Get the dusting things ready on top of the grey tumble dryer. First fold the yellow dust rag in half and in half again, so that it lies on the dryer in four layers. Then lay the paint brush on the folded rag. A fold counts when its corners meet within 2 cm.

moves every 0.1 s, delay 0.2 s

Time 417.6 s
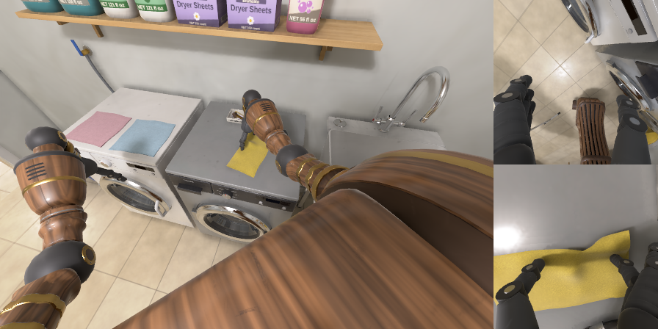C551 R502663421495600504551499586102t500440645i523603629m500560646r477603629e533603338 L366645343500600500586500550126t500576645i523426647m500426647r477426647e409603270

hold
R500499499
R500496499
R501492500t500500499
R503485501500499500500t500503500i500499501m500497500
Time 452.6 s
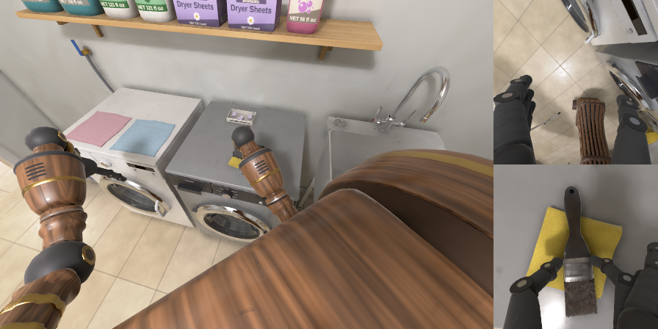C551 R501659390508591542600494494040t500470645i523602629m500529647r477599633e538634297 L366645343500600500586500550126t500576645i523426647m500426647r477426647e409602270

Rm500503500
Rr500504496
hold
R500498500t500499500m500501500
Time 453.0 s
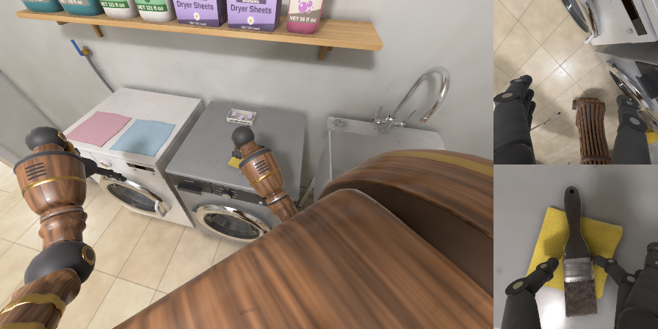C551 R501659390508591542600494494054t500463645i523602629m500535647r477598633e538634297 L366645343500600500586500550126t500576645i523426647m500426647r477426647e409602270

R500495500t500499500
R500491500t500497500m500503500r500504496
R500486500t500497500m500503500
R501481499t500495500m500505500
R501479499r500507494
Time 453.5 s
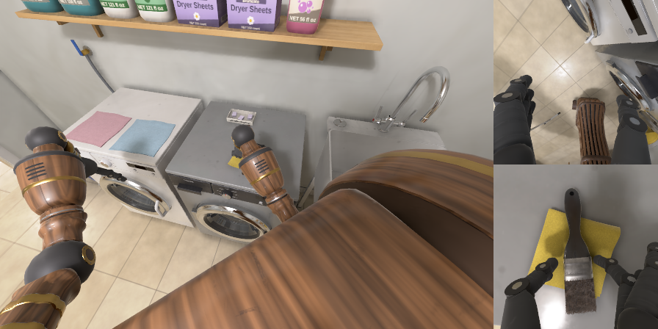C551 R501656390508591542600494494057t500462645i523602629m500537647r477598633e538634298 L366645343500600500586500550126t500576645i523426647m500426647r477426647e409602270

R501478498t500494500m500505500
R502477497t500496500r500504496
R503476497t500494500m500505500
R503475496t500496500
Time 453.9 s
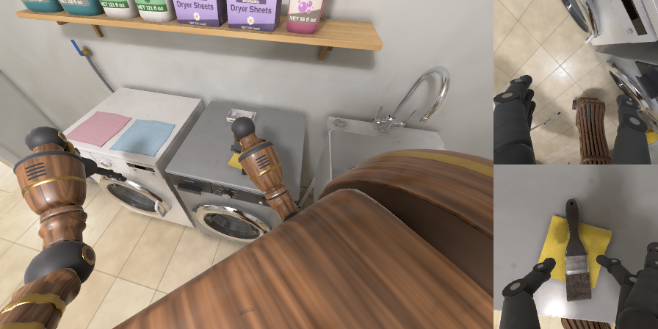C551 R501647390507591542600494494067t500457645i523602629m500542647r477603629e537633300 L366645343500600500586500550126t500576645i523426647m500426647r477426647e409602270

R503476495t500495500m500505500
R503476496t500496500m500504500r500502498
R503475496t500495500m500505500
R504476496t500496500m500504500r500502498
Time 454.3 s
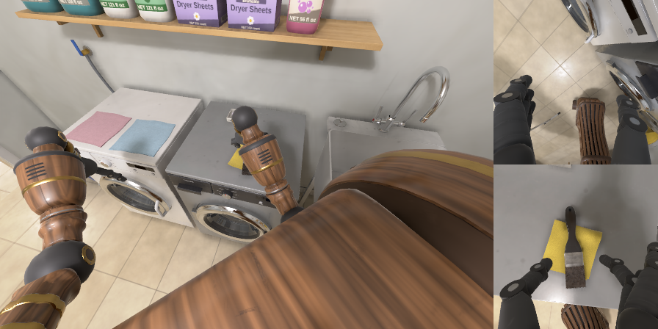C551 R503636388507591542600494494076t500452645i523602629m500546647r477599633e536631304 L366645343500600500586500550126t500576645i523426647m500426647r477426647e409602270

R503481497t500495500m500505500
R501490498r500505496
hold
R500499500
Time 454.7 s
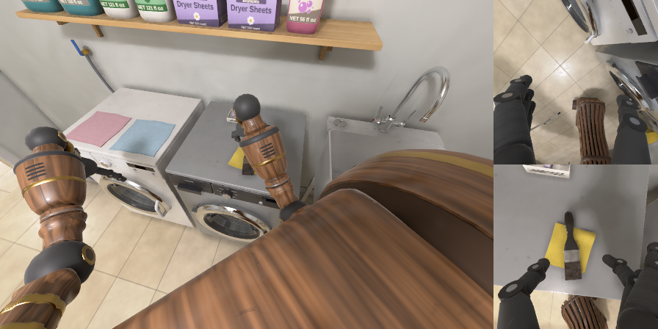C551 R504627387507591542600494494086t500447645i523602629m500552647r477597634e535629307 L366645343500600500586500550126t500576645i523426647m500426647r477426647e409603270

hold
Rr500502498
R500500500501500500500
hold
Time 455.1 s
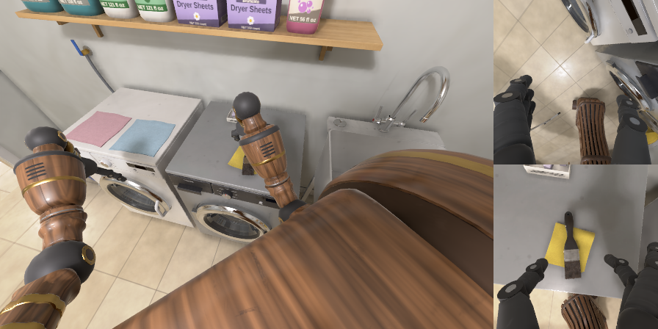C551 R504627387508591542600494494089t500446645i523602629m500553647r477601630e535629307 L366645343500600500586500550126t500576645i523426647m500426647r477426647e409602270

Rr500502498
Rr500503497
hold
hold
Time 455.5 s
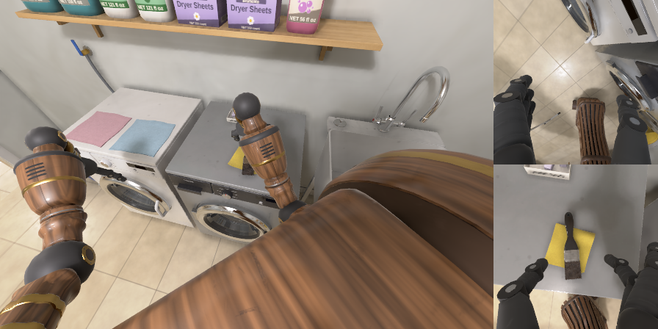C551 R504627387508590542600494494089t500446645i523602629m500553647r477601631e535629307 L366645343500600500586500550126t500576645i523426647m500426647r477426647e409602270

hold
hold
hold
hold
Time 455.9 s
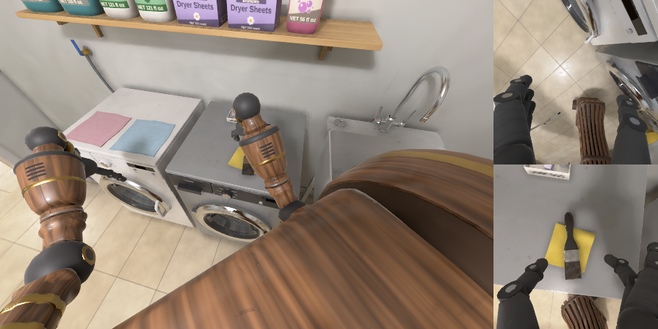C551 R504627387508590542600494494089t500446645i523602629m500553647r477601631e535629307 L366645343500600500586500550126t500576645i523426647m500426647r477426647e409602270

hold
hold
hold
hold
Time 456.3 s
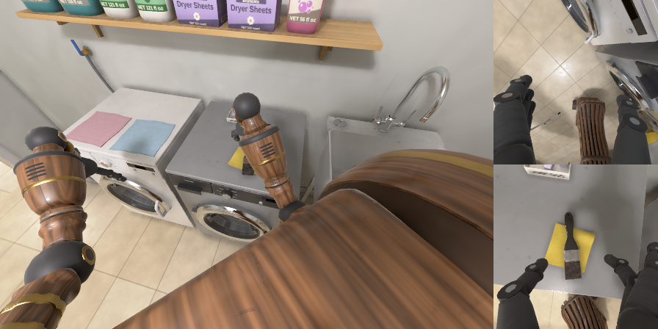C551 R504627387508590542600494494089t500446645i523602629m500553647r477601631e535629307 L366645343500600500586500550126t500576645i523426647m500426647r477426647e409602270

done
